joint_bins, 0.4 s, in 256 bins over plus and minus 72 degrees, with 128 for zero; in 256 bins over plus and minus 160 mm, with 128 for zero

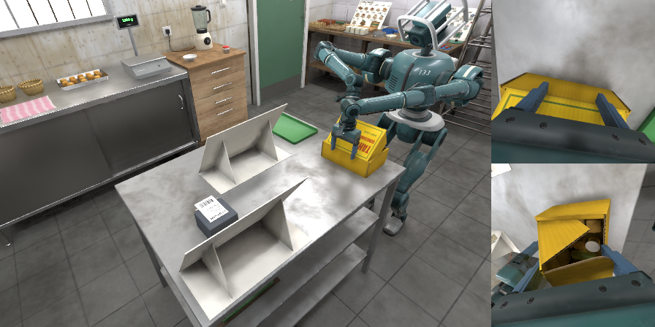R joints 114 33 -110 110 -95 53 -16, 497 -45 959, 42 31 -85, -89 -5 -45, 101. L joints 98 -8 -114 27 -64 86 34, 614 19 908, 0 0 -100, 3 -100 0, 90. Torso joints 317. Base. Camera 1543 588 1634, -46 -65 -60, -79 61 -6

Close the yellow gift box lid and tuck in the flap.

128 123 123 129 107 128 143 184 128 128 128 127 128 128 128 208 128 128 128 128
